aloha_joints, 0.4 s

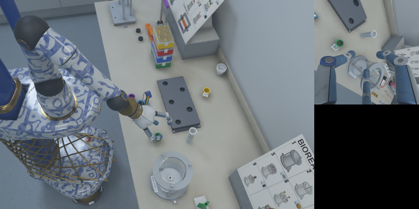R joints 66 9 46 132 66 12 -43, 511 -115 1006, 65 4 -76, 57 -68 46, 57, tips 0 -39 147, 31 18 147, -31 18 147. Torso joints 524. Base. Camera 461 -628 2013, 2 52 -85, 100 6 6
[1.160, 0.149, 0.798, 2.307, 1.147, 0.204, -0.746, 0.40, 0.000, -0.039, 0.147, 0.031, 0.018, 0.147, -0.031, 0.018, 0.147, 0.524, 0.000, 0.000, 0.000]

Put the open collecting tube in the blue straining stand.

[0.499, 0.320, 0.259, 2.029, 0.457, 0.264, -0.003, 0.29, 0.000, -0.030, 0.145, 0.019, 0.011, 0.144, -0.019, 0.011, 0.144, 0.524, 0.000, 0.000, 0.000]
